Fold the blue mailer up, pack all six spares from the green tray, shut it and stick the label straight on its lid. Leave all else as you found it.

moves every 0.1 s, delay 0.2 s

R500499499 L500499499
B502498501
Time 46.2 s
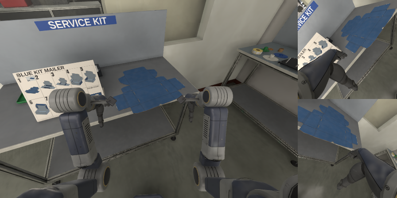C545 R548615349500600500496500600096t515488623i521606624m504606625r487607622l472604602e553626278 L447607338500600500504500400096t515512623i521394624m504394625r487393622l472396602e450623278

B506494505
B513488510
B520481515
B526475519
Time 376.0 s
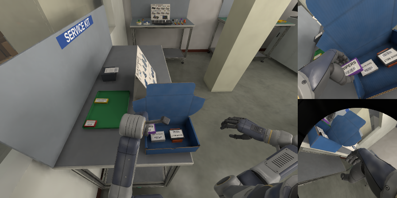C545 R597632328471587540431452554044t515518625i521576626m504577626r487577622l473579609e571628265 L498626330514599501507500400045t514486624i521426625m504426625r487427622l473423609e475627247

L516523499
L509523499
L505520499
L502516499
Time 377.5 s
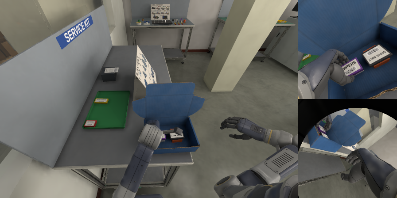C545 R597632328471587540431452554044t515518625i521576626m504577626r487577622l473579609e570628266 L509642330514599501505500400044t515486624i521426625m504426625r487427622l473424609e469629243

L497501499t500501500i500499500m500499500r500499500l500498500
Lt500502500i500498500m500498500r500498500l500497500
Lt500503500i500497500m500497500r500496500l500496500
Lt500504500i500496500m500496500r500495500l499496500
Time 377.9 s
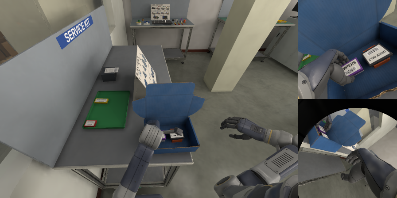C545 R597632328471587540431452554044t515518625i521576626m504577626r487577622l473579609e570628266 L509643330513599501505500400047t515487624i521425625m504426625r487426622l474424609e469629243

Lt500510500i500487500m500487500r500486500l498485499
Lt500507500l498485499
Lt500504500l498488498
Ll498497499
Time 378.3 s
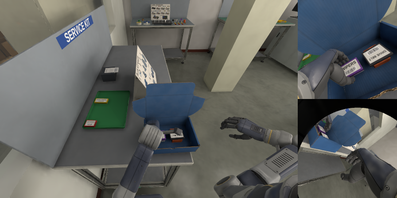C545 R597632328471587540431452554044t515518625i521576626m504577626r487577622l473579609e570628266 L509643330513599501505500400058t515492624i521419626m504419626r487419622l475417609e469629243

Lt500499500l498499499
hold
Ll497496498
Ll499501501
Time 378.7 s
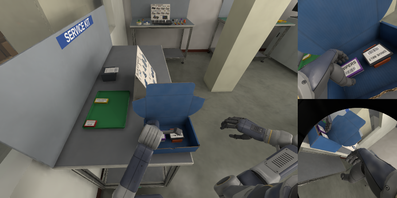C545 R597632328471587540431452554044t515518625i521576626m504577626r487577622l473579609e570628265 L509643330513599501505500400070t515496624i521411625m504411625r487411622l473406607e469629243

Ll499504502
L499498499l500507502
L500492499l500506502
L499485498l499501500
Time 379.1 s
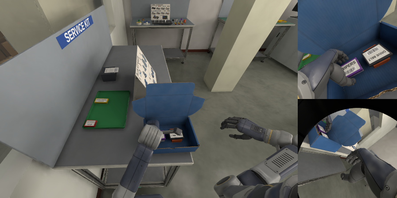C545 R597632328471587540431452554044t515518625i521576626m504577626r487577622l473579609e570628265 L509643330513599501505500400070t515496624i521411625m504411625r487411622l472406607e469629243

L497476497l500501501
L492470497l501498500
L480470498l501498500
L468475498e508496506
